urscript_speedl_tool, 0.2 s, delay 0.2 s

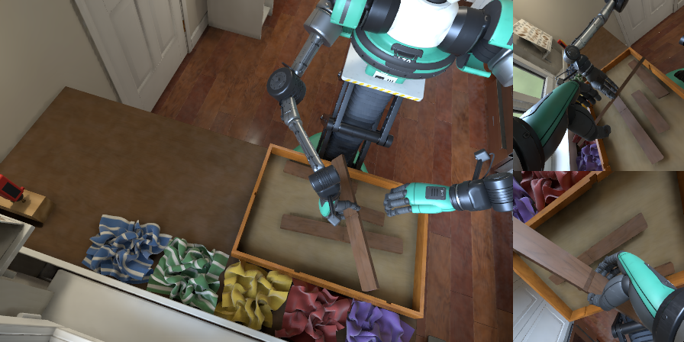R 345 873 338, 88 47 3, -47 88 -8, 44, tips 15 18 124, 21 77 126, 4 77 125, -13 76 122, -28 72 109. L 437 728 303, 0 100 0, 95 0 -30, 56, tips 15 -11 124, 21 -82 125, 4 -82 125, -12 -83 121, -28 -85 109. Base. Camera 1764, 6 88 47, 100 -7 0

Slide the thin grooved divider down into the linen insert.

speedl(in_tool([-0.013, -0.009, 0.026, 0.39, 0.30, 0.10]), a=5) # right
rq_move(177) # right
set_thumb([0.000, 0.000, 0.000]) # right
set_index([0.000, 0.000, 0.000]) # right
set_middle([0.000, 0.000, 0.000]) # right
set_ring([0.000, 0.000, 0.000]) # right
set_little([0.000, 0.000, 0.000]) # right
speedl(in_tool([-0.017, -0.053, 0.043, 0.00, 0.00, 0.00]), a=5) # left
rq_move(106) # left
set_thumb([0.000, 0.000, 0.000]) # left
set_index([0.000, 0.000, 0.000]) # left
set_middle([0.000, 0.000, 0.000]) # left
set_ring([0.000, 0.000, 0.000]) # left
set_little([0.000, 0.000, 0.000]) # left
set_base([0.000, 0.000, 0.00])
